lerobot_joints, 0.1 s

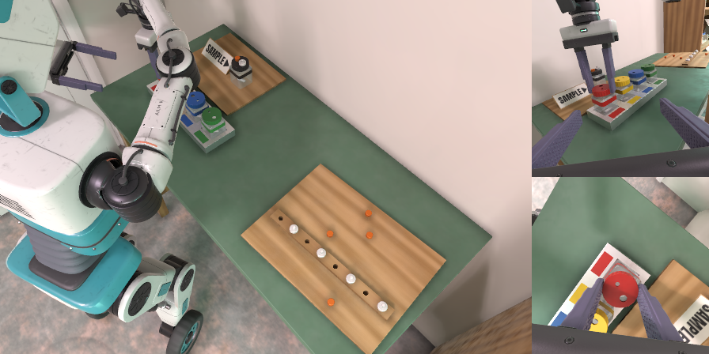R joints 96 -11 -93 41 -83 92 138, 550 60 97, 0 0 -100, 100 7 0, 55. L joints 42 82 -65 107 -10 43 -105, 444 202 118, 33 -92 -21, -94 -33 0, 128. Torso joints 341. Base. Camera -199 -640 996, 48 23 -84, 43 -90 0
{"right_j1.pos": 95.7, "right_j2.pos": -10.7, "right_j3.pos": -92.7, "right_j4.pos": 41.3, "right_j5.pos": -83.5, "right_j6.pos": 91.8, "right_j7.pos": 138.2, "right_grip.pos": 43, "left_j1.pos": 42.1, "left_j2.pos": 81.9, "left_j3.pos": -64.6, "left_j4.pos": 107.1, "left_j5.pos": -10.2, "left_j6.pos": 43.4, "left_j7.pos": -105.2, "left_grip.pos": 100, "t1.pos": 340.8, "forward.pos": 0.0, "left.pos": 0.0, "turn_left.pos": 0.0}

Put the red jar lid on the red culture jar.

{"right_j1.pos": 95.8, "right_j2.pos": -10.4, "right_j3.pos": -93.1, "right_j4.pos": 42.0, "right_j5.pos": -83.1, "right_j6.pos": 91.5, "right_j7.pos": 155.5, "right_grip.pos": 39, "left_j1.pos": 42.2, "left_j2.pos": 81.9, "left_j3.pos": -64.6, "left_j4.pos": 107.1, "left_j5.pos": -10.3, "left_j6.pos": 43.4, "left_j7.pos": -105.1, "left_grip.pos": 100, "t1.pos": 340.8, "forward.pos": 0.0, "left.pos": 0.0, "turn_left.pos": 0.0}
